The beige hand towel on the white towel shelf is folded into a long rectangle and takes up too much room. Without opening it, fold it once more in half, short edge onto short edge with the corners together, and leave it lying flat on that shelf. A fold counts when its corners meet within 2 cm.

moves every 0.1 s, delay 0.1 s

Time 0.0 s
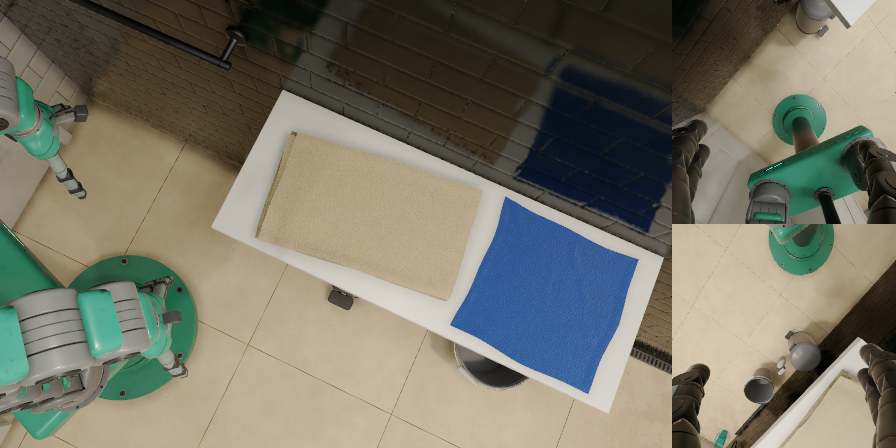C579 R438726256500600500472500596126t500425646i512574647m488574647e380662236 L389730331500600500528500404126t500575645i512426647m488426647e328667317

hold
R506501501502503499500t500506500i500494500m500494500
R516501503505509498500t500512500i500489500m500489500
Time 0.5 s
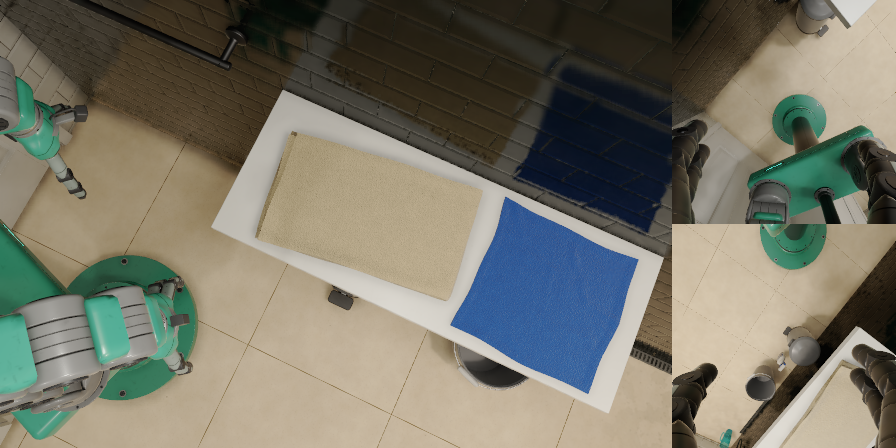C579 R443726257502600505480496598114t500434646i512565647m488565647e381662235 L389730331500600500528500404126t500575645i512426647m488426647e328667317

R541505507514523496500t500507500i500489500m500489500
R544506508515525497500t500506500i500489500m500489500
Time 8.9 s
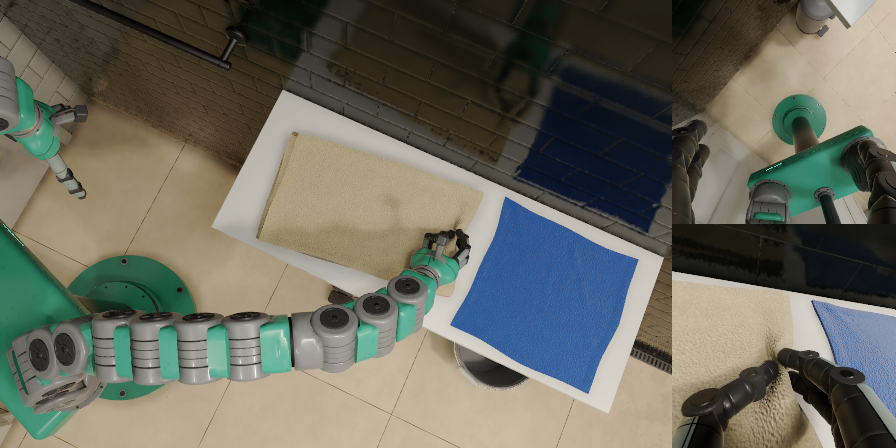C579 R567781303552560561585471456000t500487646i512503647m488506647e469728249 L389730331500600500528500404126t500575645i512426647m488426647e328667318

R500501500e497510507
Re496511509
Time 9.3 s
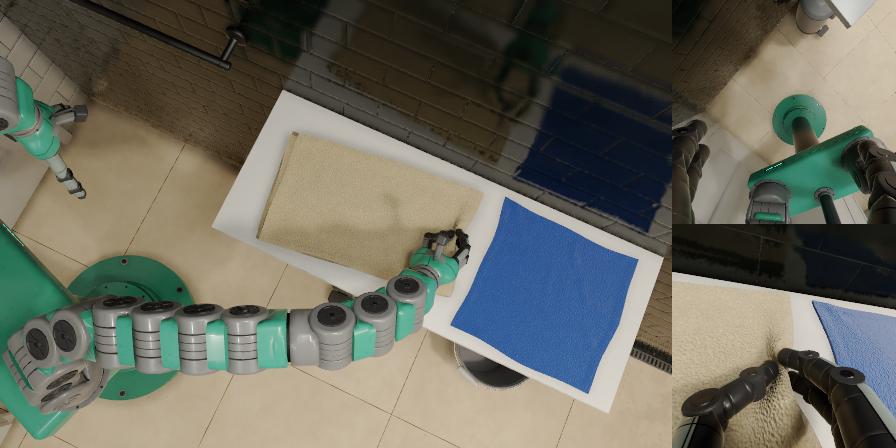C579 R567781302552560561585471456000t500487646i512502646m488506647e468731251 L389730331500600500528500404126t500575645i512426647m488426647e328667317

Re497513510
R499498500499500497500e494508508
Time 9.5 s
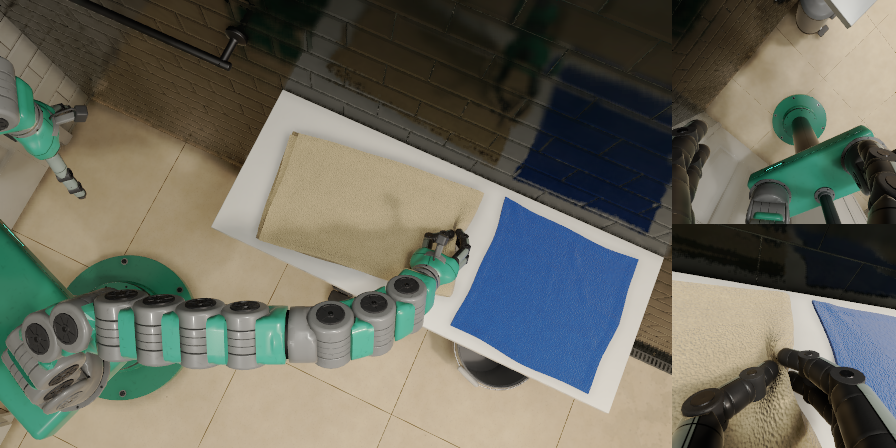C579 R567781303552560561585471456000t500487646i512502646m488506647e468734253 L389730331500600500528500404126t500575645i512426647m488426647e328667317

R497492500496499492500e488495503
R493489502494497487500
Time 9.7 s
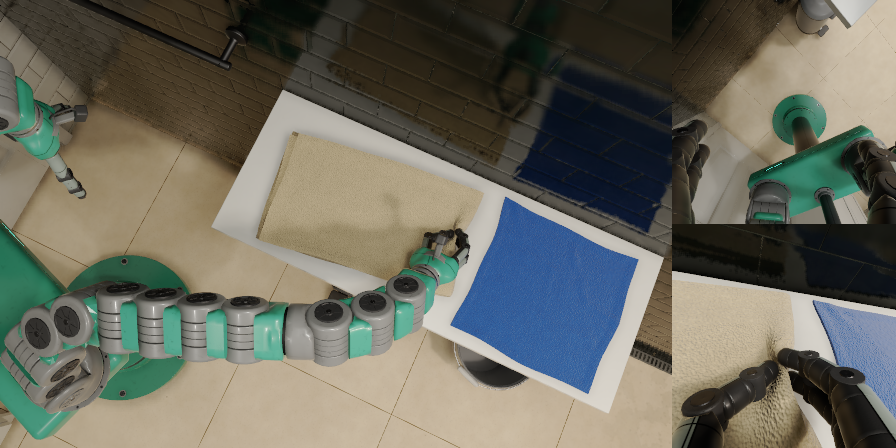C579 R567781302553559561585470456000t500487646i512502646m488506647e467736255 L389730331500600500528500404126t500575645i512426647m488426647e328667318

R490486502493496484500
R489487503492497484500
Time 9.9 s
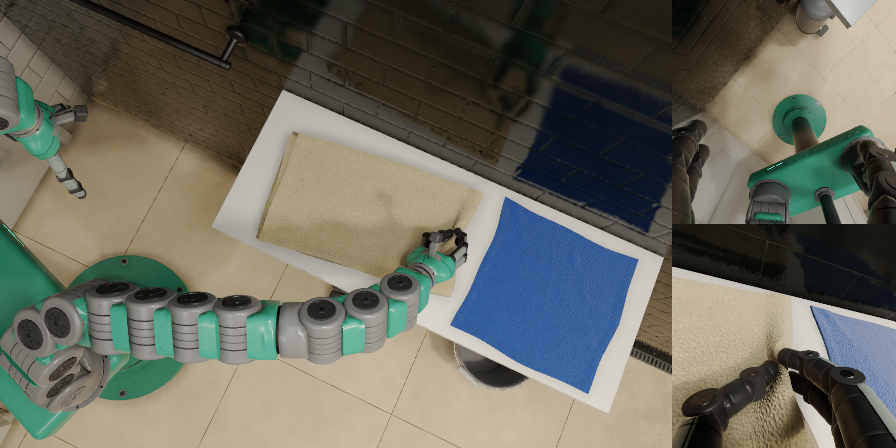C579 R565779303557557559582460459000t500487646i512503647m488506647e463733254 L389730331500600500528500404126t500575645i512426647m488426647e328667318

R489487503491497483500
R487488504491497483500
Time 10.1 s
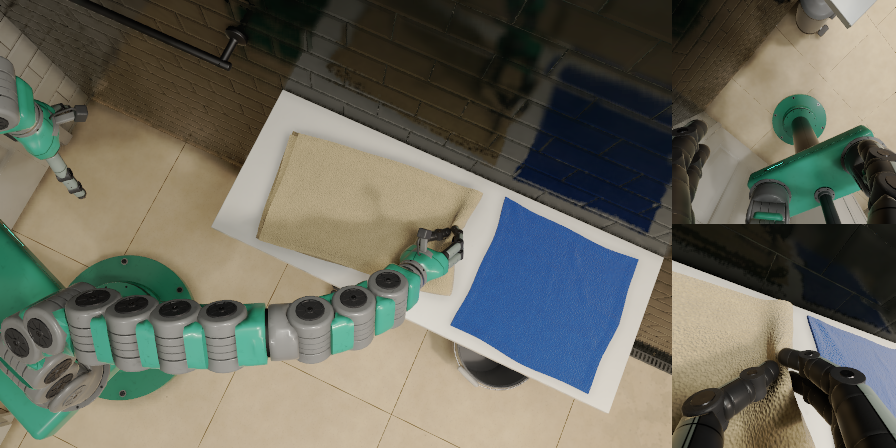C579 R563776303562553557578449464000t500488645i512503647m488506647e459729251 L389729331500600500528500404126t500575645i512426647m488426647e328667318

R486491504491498483500
R486493504491498483500
